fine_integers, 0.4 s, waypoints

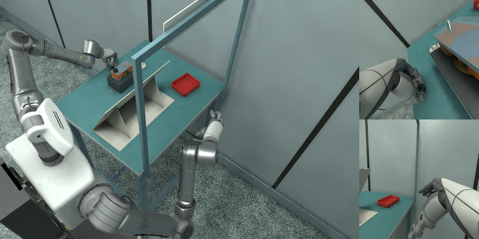R 645 -167 164, 34 63 -70, 89 2 45, 104, tips 9 -10 133, 25 112 135, 7 113 135, -11 113 131. L 646 536 18, 0 0 -100, -98 -21 0, 17, tips 16 -32 134, 27 -65 136, 7 -66 135, -11 -46 60. Base. Camera -19 -591 1220, 45 39 -80, 70 -71 5
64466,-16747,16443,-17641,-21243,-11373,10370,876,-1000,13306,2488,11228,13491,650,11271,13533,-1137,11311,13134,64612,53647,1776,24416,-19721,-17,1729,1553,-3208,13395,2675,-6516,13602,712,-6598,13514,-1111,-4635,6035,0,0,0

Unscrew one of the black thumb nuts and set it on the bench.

64444,-16757,16460,-17640,-21240,-11376,10370,877,-993,13308,2491,11221,13493,655,11266,13535,-1140,11305,13136,64675,53644,1742,24420,-19723,-16,371,1549,-3493,13414,2646,-6334,13612,711,-6486,13511,-1108,-4585,6033,-3,0,3
